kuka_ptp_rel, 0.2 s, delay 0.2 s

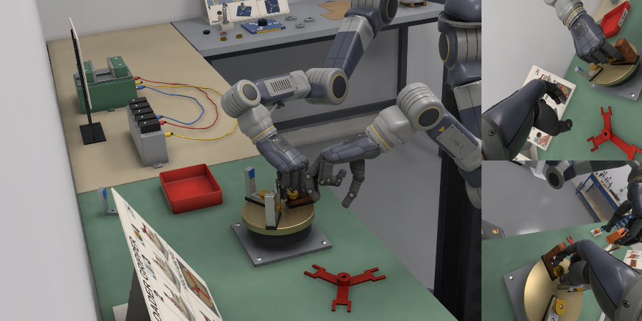R joints -35 66 11 33 28 -100 -90, 480 172 959, 0 0 -100, -58 82 0, 2, tips 0 34 125, 29 59 125, 7 43 70, -10 40 63, -21 40 57. L joints 74 36 -43 112 56 -86 -39, 471 361 1042, 33 13 -93, -83 51 -23, 42, tips 15 -18 125, 24 -76 125, 6 -75 125, -10 -40 66, -21 -39 59. Torso joints 622. Base. Camera 921 1373 1673, -24 -87 -44, -95 30 -8

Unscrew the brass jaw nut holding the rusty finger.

R: PTP_REL {A1 0.01, A2 0.06, A3 0.00, A4 -0.13, A5 -0.01, A6 0.06, A7 -0.03}
R: GRIP(15.2)
R: SET_thumb({thumb_x 10.3, thumb_y -2.6, thumb_z 0.2})
R: SET_index({index_x -10.1, index_y 2.7, index_z 0.0})
L: PTP_REL {A1 -0.02, A2 0.01, A3 -0.01, A4 -0.06, A5 0.00, A6 0.03, A7 -0.01}
L: GRIP(42.2)
